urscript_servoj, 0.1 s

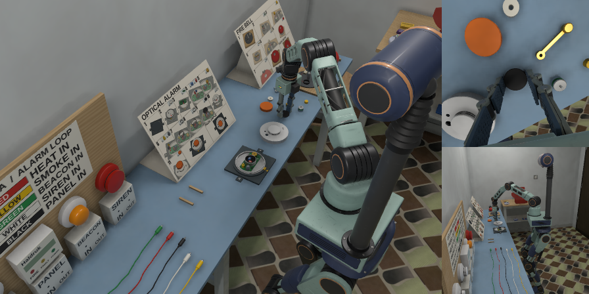R joints 37 61 -8 69 9 51 -35, 490 -416 824, 0 0 -100, -21 -98 0, 43. Torso joints 379. Base. Camera -182 864 2046, 44 -54 -71, -78 -62 -1
servoj([0.6530, 1.0590, -0.1430, 1.2118, 0.1582, 0.8835, -0.6142])
rq_move(176)
set_torso([0.379])
set_base([0.000, 0.000, 0.0000])

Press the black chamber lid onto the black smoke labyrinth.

servoj([0.6524, 1.0451, -0.1439, 1.2166, 0.1570, 0.8921, -0.6138])
rq_move(192)
